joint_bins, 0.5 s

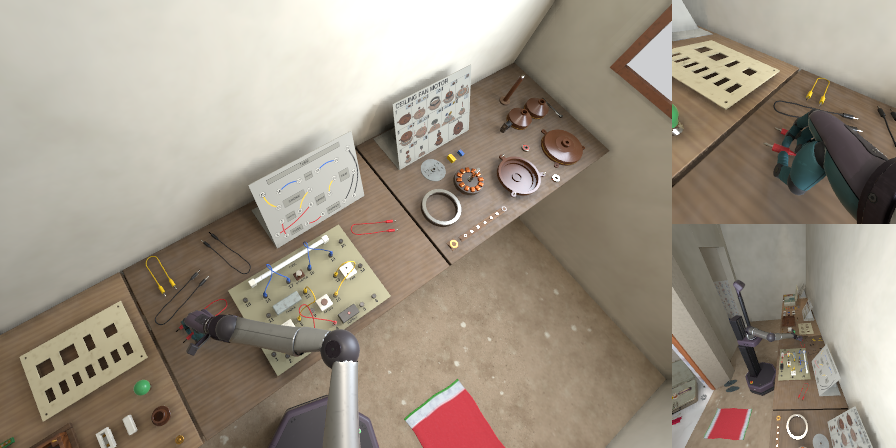R joints 17 87 63 79 98 -20 -140, 604 314 30, -22 39 -90, 88 48 0, 1, tips 18 35 106, 19 56 108, 6 45 63, -11 43 56, -22 42 51. Torso joints 731. Base. Camera 355 14 1323, 35 -20 -91, -31 -95 9

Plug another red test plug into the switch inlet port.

125 108 118 142 112 130 156 0 128 128 128 128 128 128 128 128 128 128 128 128 128 128 128 128 128 128 128
